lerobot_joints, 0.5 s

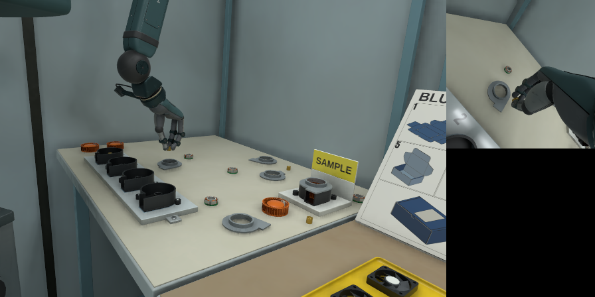R joints 25 70 127 -54 0, 410 -145 72, 0 -1 -100, 91 -41 1, 3, tips 15 36 124, 24 54 126, 7 54 125. Torso joints 916. Base. Camera -354 -562 286, 92 31 -24, 33 -94 5
{"j1.pos": 24.7, "j2.pos": 70.0, "j3.pos": 126.9, "j4.pos": -54.3, "j5.pos": -0.3, "grip.pos": 3, "thumb_x.pos": 15.0, "thumb_y.pos": 36.3, "thumb_z.pos": 123.9, "index_x.pos": 24.2, "index_y.pos": 54.1, "index_z.pos": 125.9, "middle_x.pos": 6.6, "middle_y.pos": 53.9, "middle_z.pos": 125.3, "t1.pos": 915.6, "forward.pos": 0.0, "left.pos": 0.0, "turn_left.pos": 0.0}

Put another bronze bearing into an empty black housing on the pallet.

{"j1.pos": 18.5, "j2.pos": 78.2, "j3.pos": 138.3, "j4.pos": -73.7, "j5.pos": 0.2, "grip.pos": 0, "thumb_x.pos": 15.8, "thumb_y.pos": 42.9, "thumb_z.pos": 121.9, "index_x.pos": 23.1, "index_y.pos": 49.8, "index_z.pos": 124.4, "middle_x.pos": 6.3, "middle_y.pos": 50.6, "middle_z.pos": 123.9, "t1.pos": 915.6, "forward.pos": 0.0, "left.pos": 0.0, "turn_left.pos": 0.0}
